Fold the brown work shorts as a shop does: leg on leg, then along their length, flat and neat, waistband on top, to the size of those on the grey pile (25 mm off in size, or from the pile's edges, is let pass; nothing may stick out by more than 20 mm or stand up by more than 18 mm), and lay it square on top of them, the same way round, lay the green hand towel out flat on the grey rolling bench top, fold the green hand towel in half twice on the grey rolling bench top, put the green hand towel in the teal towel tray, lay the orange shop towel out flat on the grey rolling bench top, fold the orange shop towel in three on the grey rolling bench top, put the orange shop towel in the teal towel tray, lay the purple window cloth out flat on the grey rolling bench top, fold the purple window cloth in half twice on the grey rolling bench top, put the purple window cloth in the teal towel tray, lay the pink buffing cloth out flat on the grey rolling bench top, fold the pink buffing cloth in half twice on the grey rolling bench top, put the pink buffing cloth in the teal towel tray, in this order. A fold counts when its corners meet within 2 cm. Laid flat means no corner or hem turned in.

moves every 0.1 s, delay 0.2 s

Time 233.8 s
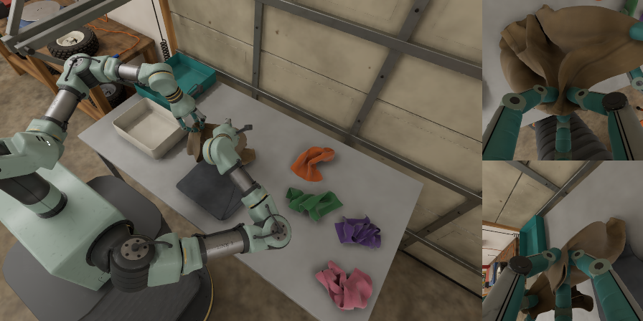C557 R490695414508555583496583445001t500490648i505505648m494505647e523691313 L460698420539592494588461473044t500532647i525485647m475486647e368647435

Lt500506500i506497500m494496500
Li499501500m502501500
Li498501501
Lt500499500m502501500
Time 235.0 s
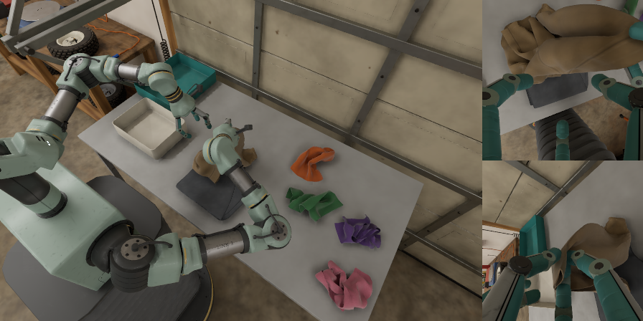C557 R490695414508555583496583445001t500490648i505505648m494506647e523691313 L459697420538592494588461473082t500549647i542475647m458476646e367647435

R494486498500498499500 L480473507498498500500
R492483498500496498500 L476478508496495499500
R491480498500493496500 L474487508493490498500
R490479499500491495500 L475494507492486496500
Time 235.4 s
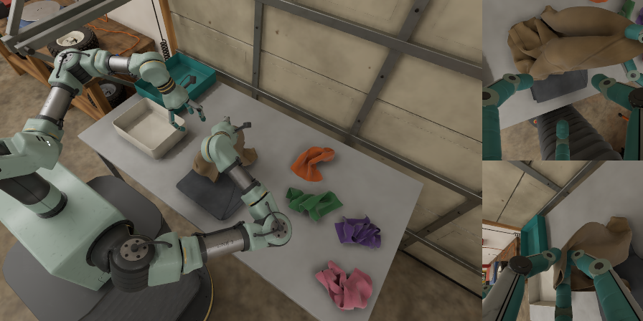C557 R489691413507555583498583445001t500490648i505505648m494506647e523688314 L453688422539592493589460476082t500549647i542475647m458476646e360643435

R489478499500489495500 L477500508490484496500
R489477499499489495500 L479503508490483496500
R488477499499488495500 L480504509489483496500
R488476500500488494500 L481505508490483496500
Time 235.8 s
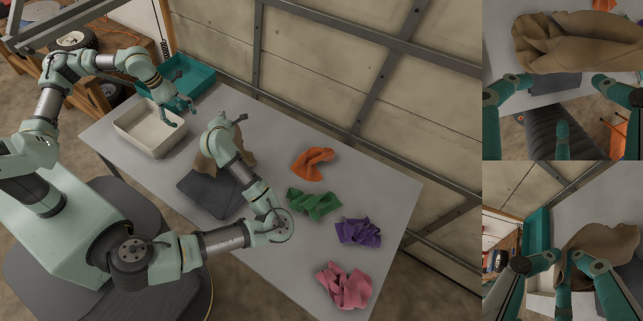C557 R485684413500556583510583445001t500490648i504505648m494506647e524682316 L445687426545589490589454497082t500549647i542475647m458476646e349647436

R488478499500488495500 L481506507490483496500
R488480499500489495500 L482507505490483496500
R489482499500489495500 L484508504489483496500
R490484499500488494500 L486508503489483496500
